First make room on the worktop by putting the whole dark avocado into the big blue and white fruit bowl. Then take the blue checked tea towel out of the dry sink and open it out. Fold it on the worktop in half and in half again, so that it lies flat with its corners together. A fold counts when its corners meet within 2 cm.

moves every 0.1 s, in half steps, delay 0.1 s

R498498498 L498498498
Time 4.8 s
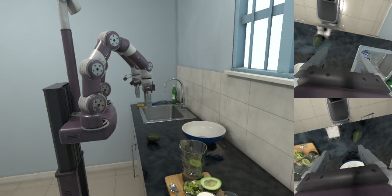C514 R495579519500600500486500599094e453485478 L475581596500600500486500599094e433480562

R499498490 L501502490500502498500
R500498476500500498500 L506510476500504496500
R501498460 L509518461500508494500
R500498446500500496500 L512524449501510492500
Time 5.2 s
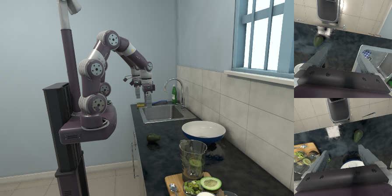C514 R495579516501600500486500599094e452485476 L476583593502600500489500599094e433480562

R501498434500500494500 L517536435501514488500
R504498426500500494500 L522546426499518486500
R502500428500500494500 L524554426499520486500
R501500434500500494500e478486472 L524558430499520484500
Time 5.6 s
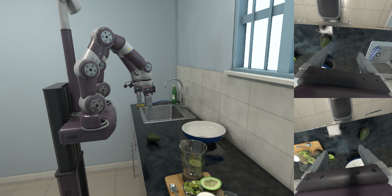C514 R496579501505600501486499599094e448482469 L480593579510600500500500600094e435481559

R501498442499500494500e480484476 L524562430497518484500
R500498450499500494500e484486481 L524566430497518486500
R500498456500500494500e485488483 L522570434497518486500
R497496460500500494500 L519574437497516486500
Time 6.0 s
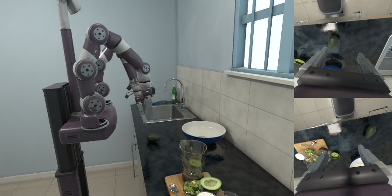C514 R496579489509600502486499599094e443479463 L486608563519598497514500599094e445487558

R495498467499500494500 L515568445497516486500
R496498478e492496495 L510556455495514488500e483568485
R497498486498500498500e500496500 L509546467497510490500e501548490
R501500492e496498498 L510534477499508492500e503536492
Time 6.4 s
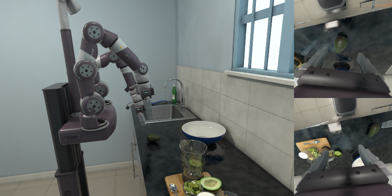C514 R496579483513599502486499599094e440478460 L489623552527596493525500597094e444503553

R500500496500500498500 L507520487e500520496
L500508494498502498500
R498498498
hold
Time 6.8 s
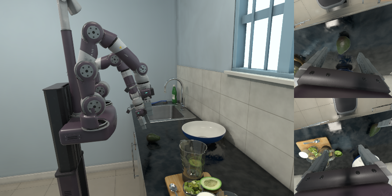C514 R496579482514599502486500599094e439478460 L490627550529595492528500596094e445508552

L500498500
hold
L500500500
L502508498
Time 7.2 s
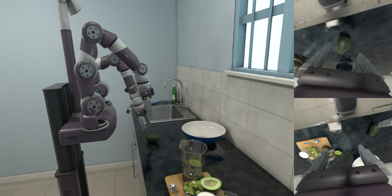C514 R496579482514599502486500599094e439478460 L490627550530595492528500596094e445508552

L504518498
L504528496
L508536495
Re500498500 L512546495e518544499
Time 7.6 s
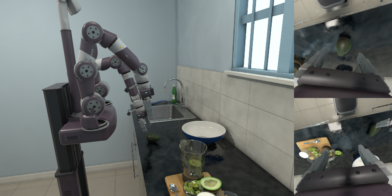C514 R496579482514599502486500599094e439478460 L492632549529595492528500596094e446512552

Re500496500 L514552497e524550500
Re502496500 L514556497e532550501
Re502496500 L514554495e536548499
Re502496500 L514548495e530544498
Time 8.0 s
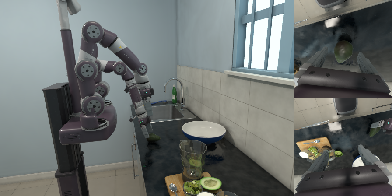C514 R496579482514599502486500599094e439477460 L495644548529595491527500596094e453523552

Re502496500 L510540497e522538498
Re500504500 L506528497e514528499
Re498502500 L504518498e508520499
L502508500
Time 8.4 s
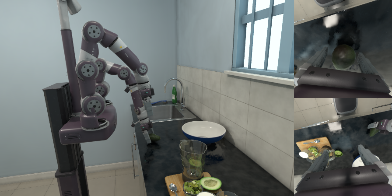C514 R496579482514599502486500599094e440477460 L497652548529595492528500596094e459531552

hold
hold
L500498500500500500495
hold
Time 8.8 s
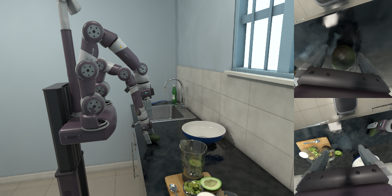C514 R496579482514599502486500599094e439477460 L498653548529595492528500596092e459532552

L498498498500500500495
hold
L498498500500500498495
hold
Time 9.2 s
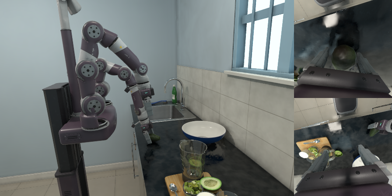C514 R496579482514599502486500599094e439477460 L498653548529595492528500596079e459532552

L498498500500500500495
hold
L500500500500500500495
hold
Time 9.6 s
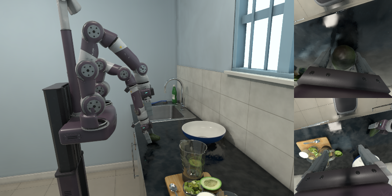C514 R496579482514599502486500599094e439477460 L498653548530595492528500596069e459532552

L498498500500500500495
hold
L498498500500500500495
hold
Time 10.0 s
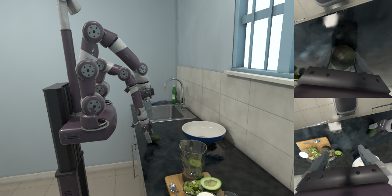C514 R496579482514599502486500599094e439477460 L498653548530595492528500596065e459532552

L500498500500500500495
hold
L498498500500500500495
L498498500500500500504
hold
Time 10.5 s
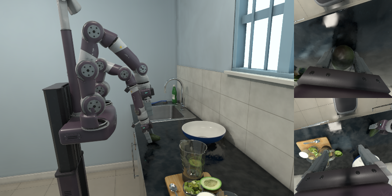C514 R496579482514599502486500599094e439477460 L498653548529595491528500596063e459532552

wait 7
L496496498
hold
hold
L500494500
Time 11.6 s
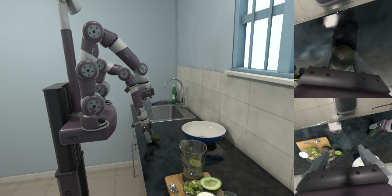C514 R496579482514599502486500599094e439477460 L497653548529595492528500596062e459532552

L500482500
L502466500
L508448501
L516436499
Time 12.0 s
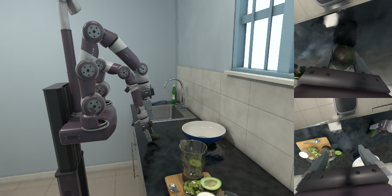C514 R496579482514599502486500599094e440477460 L498649548529595492528500596062e459528552

L530434498
L544434498500498498500
L559442495498496498500
L573446492498494496500
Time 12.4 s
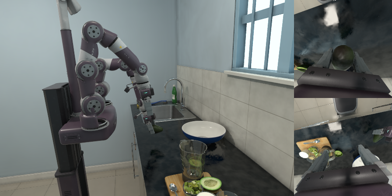C514 R496579482514599502486500599094e439477460 L504635548530595492527500596062e462515551

L583454493500494496500
L587458495500494496504
L571470496498494496500
L550480496
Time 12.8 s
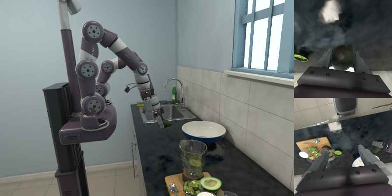C514 R496579482514599502486500599094e439477460 L521625546531595493523500597062e475507550

L540482497500498496500
L536484499500498496500
L534486497498498496500
L534488497498498498500
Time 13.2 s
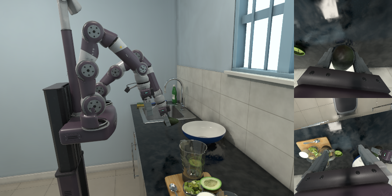C514 R496579482514599502486500599094e439477460 L531623546533594493520500598061e480506549

Re502500500 L543490495500498500500e510512497
L557490495500496498500
L566486497500494496500
L585486497502492496500
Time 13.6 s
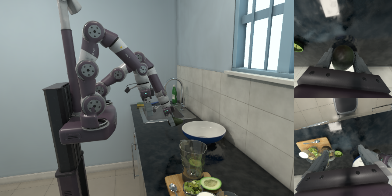C514 R496579482513599502486500599094e439477460 L539623544534594492519501598061e483509549

L591502495500492496500
L597510494500494494500
L595516492499494492500
L587522493499494492500
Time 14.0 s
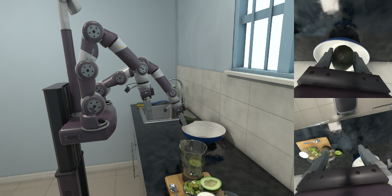C514 R496579482514599502486500599094e439477460 L559623543537593495514500599061e489520548

L575530492
L561540491500498496500
L543548492
L529546494498500496500
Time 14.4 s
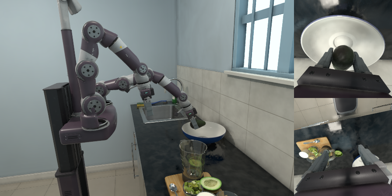C514 R496579482514599502486500599094e439477460 L577630542539592496511500599061e496539547

L518538496
L510524497
L502510498
hold
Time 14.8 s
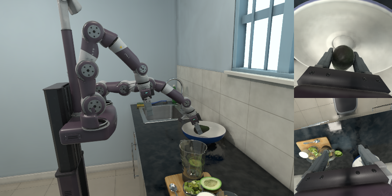C514 R496579482514599502486500599094e439477460 L582639541540592496511500599061e498552546

hold
hold
L498498500
L500504500
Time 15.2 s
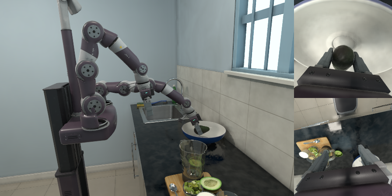C514 R496579482514599502486500599094e439477460 L582639541540591495511500599061e498553546

L500508502
L498508500
L498508500
L500506500
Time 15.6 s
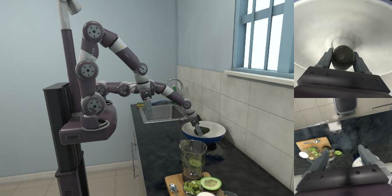C514 R496579482514599502486500599094e439477460 L582642541540591495511500599061e498555546

L500506502
L498508502
L498508502
L498508500
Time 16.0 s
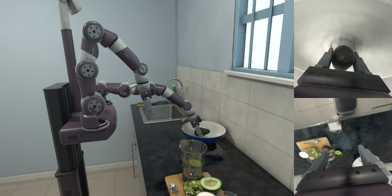C514 R496579482514599502486500599094e439477460 L583644541540591495511500599061e498559546

L498508500
L498508500
L498508502
L496508502
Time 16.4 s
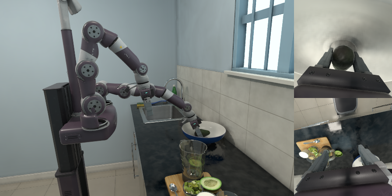C514 R496579482514599502486500599094e439477460 L583647541540591495511500599061e498562546

L496508500
L498508500
L498508500
L498508500
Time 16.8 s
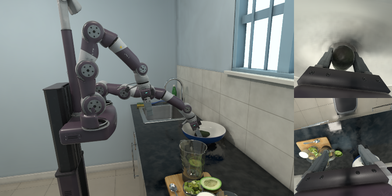C514 R496579482514599502486500599094e439477460 L583649542540591495511500599061e497565547

L498504500
hold
hold
hold
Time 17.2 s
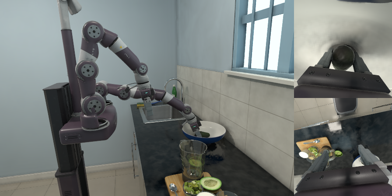C514 R496579482514599502486500599094e439477460 L583651541540591495511500599061e497567547

L498496500500500500514
L498496500500500500505
hold
hold
L496498500500500500506
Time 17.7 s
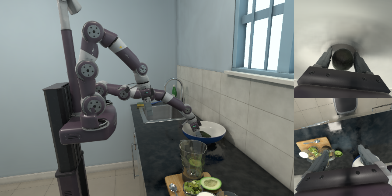C514 R496579482514599502486500599094e439477460 L583651541540591495511500599066e497568547

hold
hold
hold
hold
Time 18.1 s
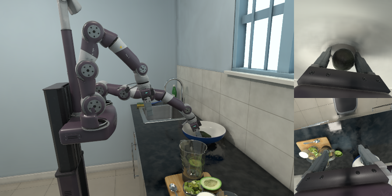C514 R496579482514599502486500599094e439477460 L583651541540591495511500599072e497568547

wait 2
L498498500500500500505
L496494500
L492484501500500500497
L488466501
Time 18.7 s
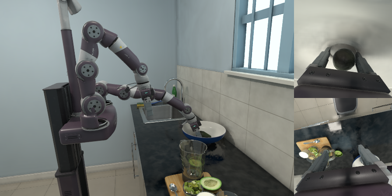C514 R496579482514599502486500599094e439477460 L583650541540592495511500599077e497567547

L482450501
L476440502500498500500
L467426507500494500500
L457418510498488502500
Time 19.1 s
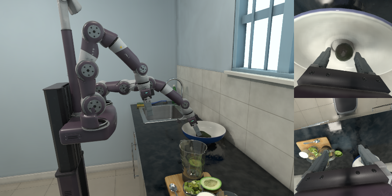C514 R496579482514599502486500599094e439477460 L579639542541591496509500600074e498550547

L449416516496480502500
L450428520496478502500
L469458511
L490488503498496502500
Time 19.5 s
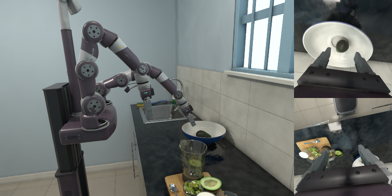C514 R496579482514599502486500599094e439477460 L569623545542591499496503600074e493527547

hold
L500498502
hold
L490488503500498500500
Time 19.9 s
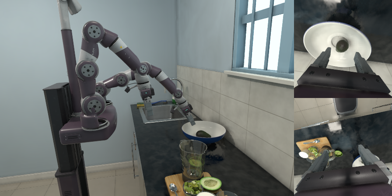C514 R496579482514599502486500599094e439477460 L569623545541591498496504600074e492525548

L471460516498488500500
L454438528496478500500
L447438534494474500500
L451450534492472499500
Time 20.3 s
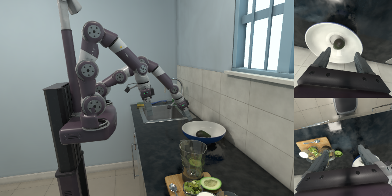C514 R496579482514599502486500599094e439477460 L562614550541591501484506599074e488516549

L457460539492470499500
L460464545490468499500
L462466549490468499500
L463468553490466499500
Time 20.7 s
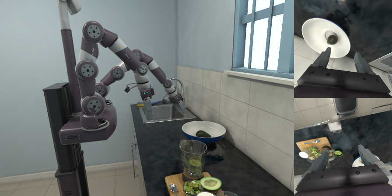C514 R496579482514599502486500599094e439477460 L553605559542591504462513592074e480505553

L463468557490466497500
L463468561490468497500
L463472563490468497500
L464474565490466497500
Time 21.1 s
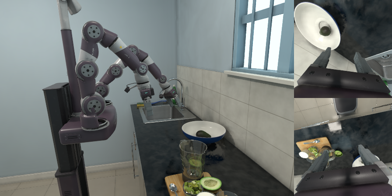C514 R496579482514599502486500599094e439477460 L545598571543590508442521578074e473498558

L464476569490466497500
L466476569492468497500
L466478567492468497500
L466478567490466497500
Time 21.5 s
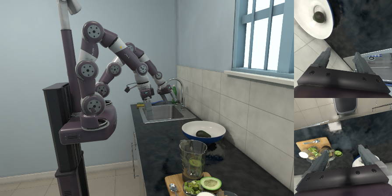C514 R496579482514599502486500599094e439477460 L538593586543590512425528560074e466494564

L469478564490466497500
L473480560490468497500
L473484556490468497500
L472484552492468497497
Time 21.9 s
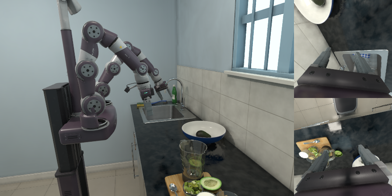C514 R496579482514599502486500599094e439477460 L532589600542590515413534536074e461491569

L474484550490468495507
L474482548490468495496
L474482546490468495500
L474482544491468493496
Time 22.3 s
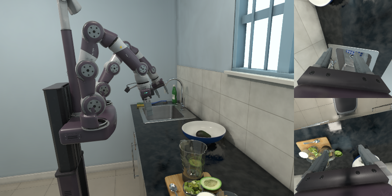C514 R496579482514599502486500599094e439477460 L527586612541590518409539511067e457490573

L474484542491470493500
L474484542491470493497
L474484542489468493500
L475484540489468493496
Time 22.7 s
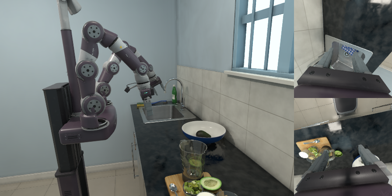C514 R496579482514599502486500599094e439477460 L521583622541589520411544486060e454489576

L477488540491470493500
L479490540491470493496
L479488540491468493500
L479486538491468493496
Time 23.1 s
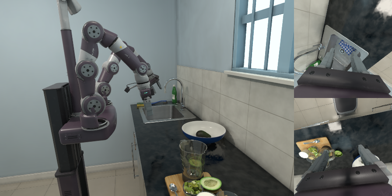C514 R496579482514599502486500599094e439477460 L517580631541589522420546461052e451489580

L479488536491468493500
L481490535491470493500
L484492529491474493500
L486494521492480495497
